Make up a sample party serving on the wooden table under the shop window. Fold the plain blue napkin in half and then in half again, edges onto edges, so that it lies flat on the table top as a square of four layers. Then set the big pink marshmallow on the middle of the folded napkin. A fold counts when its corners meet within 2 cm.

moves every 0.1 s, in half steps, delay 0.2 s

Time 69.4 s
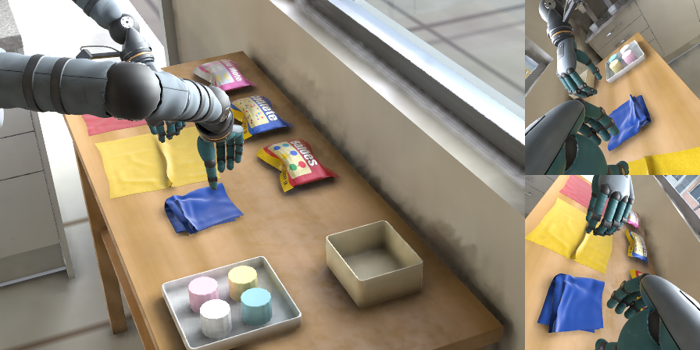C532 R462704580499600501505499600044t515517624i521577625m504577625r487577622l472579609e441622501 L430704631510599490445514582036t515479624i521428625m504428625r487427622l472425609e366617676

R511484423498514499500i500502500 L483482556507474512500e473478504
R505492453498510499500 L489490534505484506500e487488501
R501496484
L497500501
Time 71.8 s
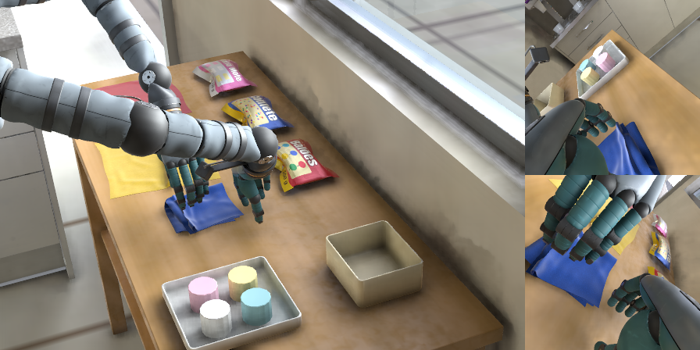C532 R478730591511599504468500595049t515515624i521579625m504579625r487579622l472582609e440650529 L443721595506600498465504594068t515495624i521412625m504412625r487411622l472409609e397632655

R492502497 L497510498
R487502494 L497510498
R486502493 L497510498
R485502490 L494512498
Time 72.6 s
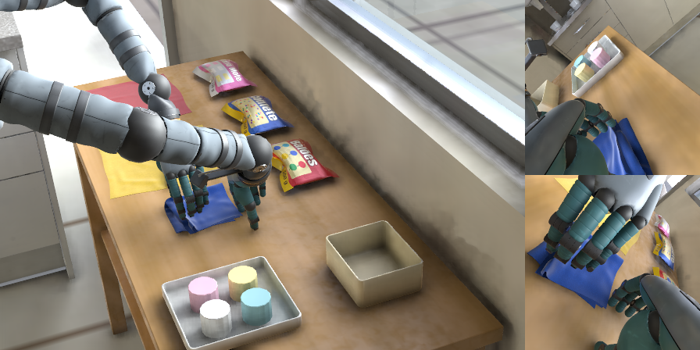C532 R475732589511599505468499595050t515515624i521580625m504579625r487579622l472582609e440650524 L442727595506600499465503593068t515495624i521412625m504412625r487411622l472409609e397636654

L494516498
Ri501499501 L496516499
R495502497 L496510499
R495500497 L497504498
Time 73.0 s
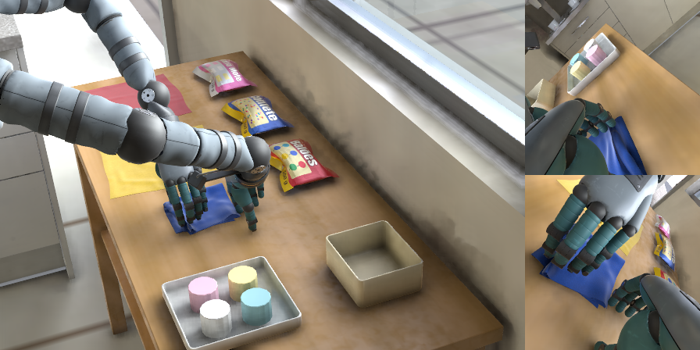C532 R474732589511599505468499595050t515515624i521580625m504579625r487579622l472582609e440650524 L441731595506600499465503593068t515495624i521412625m504412625r487411622l472409609e397640653

R499496497 L496496499
R503486499 L496482499
R508468498 L496464499t501500500
R511454495i499500499 L496450499
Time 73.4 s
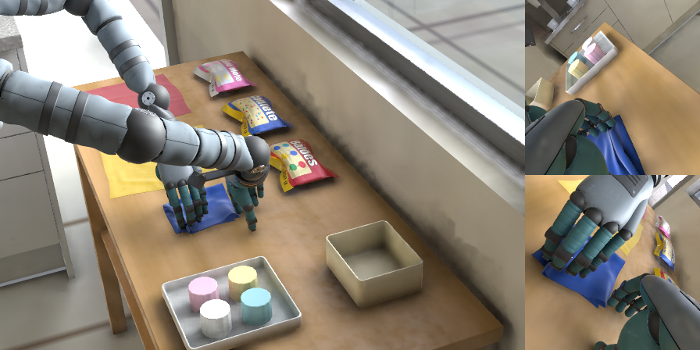C532 R475731588511599504468499595050t515515624i522579626m504579625r487579622l472582609e441649524 L441731595506600499465503594068t514495624i521412625m504412625r487411622l472409609e397638653

R511444488 L494438498
R508442484 L492438497
R503462488 L495460497
hold
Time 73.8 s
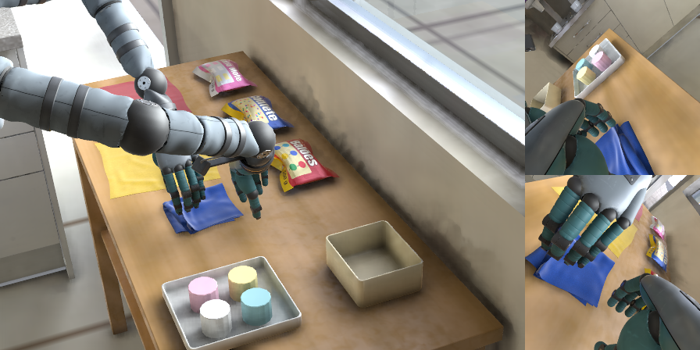C532 R478721587511599504468500595049t515515624i521579625m504579625r487579622l472582609e443642519 L440719595506600499465504593068t515495624i521412625m504412625r487411622l472409609e398626655

R497498501
L497500501
hold
hold
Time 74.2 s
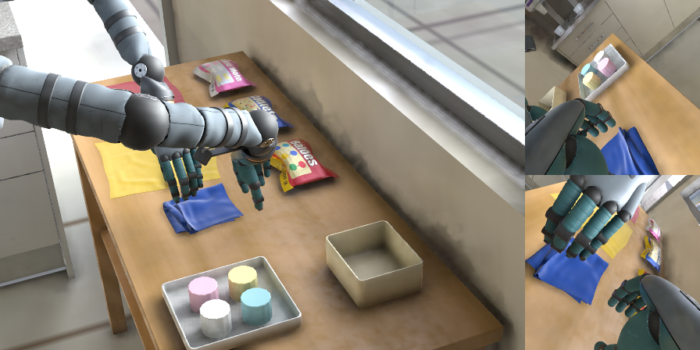C532 R478718586511599504468500595049t515515624i521579625m504579625r487579622l472582609e443641519 L440716595506600499465503593068t515495624i521412625m504412625r487411622l472409609e398625655

hold
R497496498 L497498498
hold
R496498499
L497498501
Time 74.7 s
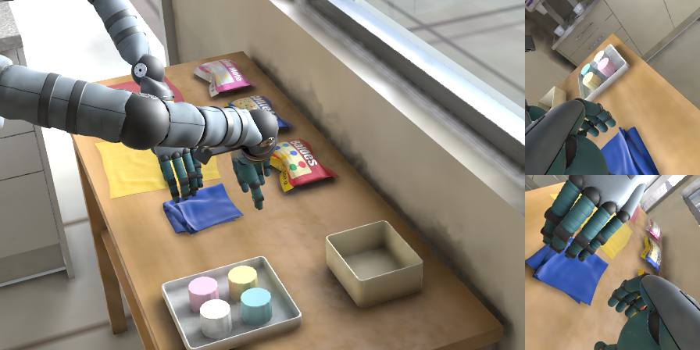C532 R478718586511599504468500595049t515515624i521579625m504579625r487579622l472582609e443641518 L440716594506600499465503593068t515495624i521412625m504412625r487411622l472409609e398625655

hold
Rt500499500i500501500
Rt500493502i501508502m500505501r501495498l501499500
Rt500484501i502516501m501513501r501477488l503483498
Rt500478499i503522499m502522500r502464468l506463484
Rt500480497m502522499r502467455l506460462
Ri501510498r502484458l503475457
